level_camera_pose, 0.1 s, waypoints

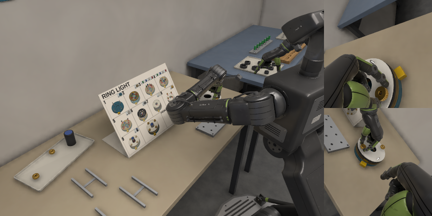R 536 574 1177, -1 100 -1, -98 -1 21, 72, tips 15 -12 123, 15 105 124, 7 44 75, -10 40 67, -21 39 59. L 281 705 1158, 0 100 1, -15 1 -99, 3, tips 1 -34 125, 29 -58 126, 7 -45 73, -10 -40 65, -21 -40 59. Base. Camera 1614, -1 55 83, 100 2 0
R634644544499600499402499521072t500500500i500500500m500500500r500500500l500500500 L570676539500600501485501401003t500500500i500500500m500500500r500500500l500500500 B500500500

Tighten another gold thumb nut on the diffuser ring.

R634644544499600499402499522072t501500500i500500501 L570676540500600501485501401012t505507499i496492500m500500499r500500499
